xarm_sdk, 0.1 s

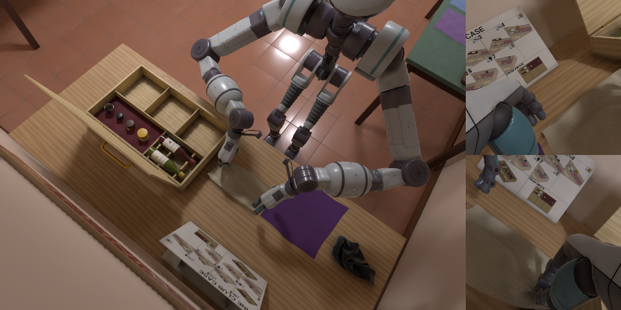R 672 -95 859, 1 0 -100, 100 7 1, 0, tips 21 50 154, 30 61 154, 6 62 155. L 730 153 902, -4 -13 -99, -96 26 1, 70, tips 21 -13 153, 29 -103 155, 6 -103 155. Base. Camera 1156 166 2197, -36 -18 -91, -59 80 8
right.set_servo_cartesian([671.7, -94.6, 859.0, 179.3, -0.1, 93.8])
right.set_gripper_position(0)
right.move_thumb(21.1, 49.7, 153.6)
right.move_index(29.6, 61.4, 154.2)
right.move_middle(5.7, 62.2, 155.1)
left.set_servo_cartesian([729.7, 153.2, 902.5, 179.7, -7.8, -105.2])
left.set_gripper_position(502)
left.move_thumb(21.2, -12.6, 153.2)
left.move_index(29.5, -103.5, 154.5)
left.move_middle(5.8, -103.1, 154.6)
base.move(0.0, 0.0, 0.0)

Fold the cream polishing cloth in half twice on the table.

right.set_servo_cartesian([672.8, -95.6, 856.0, 179.3, -0.1, 93.3])
right.move_thumb(22.9, 64.0, 148.7)
right.move_index(29.0, 52.9, 150.7)
right.move_middle(6.6, 56.6, 152.4)
left.set_servo_cartesian([729.9, 153.2, 902.5, 179.7, -7.8, -105.2])
left.move_thumb(21.4, -12.5, 153.2)
left.move_index(29.5, -104.0, 154.6)
left.move_middle(5.8, -104.0, 154.6)
base.move(0.0, -0.2, 0.0)
